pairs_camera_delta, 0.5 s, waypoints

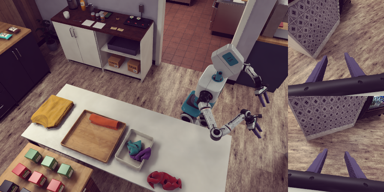R 978 319 1683, 64 70 33, -45 68 -57, 58. L 1152 75 1882, 44 88 18, -79 48 -39, 58. Base. Camera 1721, -1 -64 -77

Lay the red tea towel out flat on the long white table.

R: position x=-1 y=+1 z=-1 rotation rx=+0.0 ry=-0.1 rz=+0.0 | L: position x=-1 y=+1 z=-1 | base forward=+7 left=-1 turn_left=-14.8
